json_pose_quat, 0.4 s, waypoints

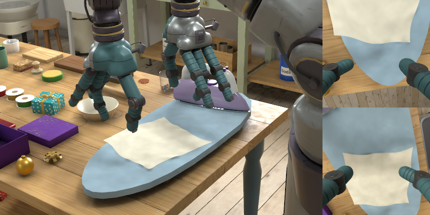R 666 -285 203, 3 -1 -100, -94 33 -3, 92, tips 0 -62 232, 37 164 207, 0 59 234, -37 164 206. L 727 -34 187, -3 0 -100, -99 15 3, 92, tips 0 62 232, 37 -162 209, 0 -59 234, -37 -162 209. Camera -215 969 866, 56 -71 -43, -80 -60 -4
{"right": {"position": [0.666, -0.285, 0.203], "rotation": [0.009, -0.578, 0.816, -0.012], "gripper": 0.092, "thumb": [0.000, -0.062, 0.232], "index": [0.037, 0.164, 0.207], "middle": [0.000, 0.059, 0.234], "ring": [-0.037, 0.164, 0.206]}, "left": {"position": [0.727, -0.034, 0.187], "rotation": [0.012, 0.651, -0.759, -0.012], "gripper": 0.092, "thumb": [0.000, 0.062, 0.232], "index": [0.037, -0.162, 0.209], "middle": [0.000, -0.059, 0.234], "ring": [-0.037, -0.162, 0.209]}}

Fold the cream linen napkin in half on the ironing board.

{"right": {"position": [0.666, -0.276, 0.176], "rotation": [0.011, -0.608, 0.794, -0.013], "thumb": [0.000, -0.061, 0.232], "middle": [0.000, 0.058, 0.235]}, "left": {"position": [0.727, -0.044, 0.174], "rotation": [0.009, 0.612, -0.791, -0.012], "thumb": [0.000, 0.061, 0.232], "index": [0.037, -0.165, 0.206], "middle": [0.000, -0.059, 0.235], "ring": [-0.037, -0.165, 0.206]}}
